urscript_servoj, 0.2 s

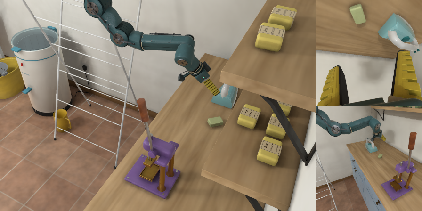R joints -8 18 10 72 23 -67 -37, 561 110 241, 47 43 -77, -68 73 0, 92. Torso joints 599. Camera 838 -987 1110, -33 66 -67, 88 47 2
servoj([-0.1433, 0.3096, 0.1809, 1.2569, 0.4036, -1.1764, -0.6491])
rq_move(0)
set_torso([0.599])

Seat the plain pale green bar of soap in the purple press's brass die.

servoj([-0.1433, 0.3145, 0.1681, 1.2665, 0.4036, -1.1769, -0.6483])
set_torso([0.571])
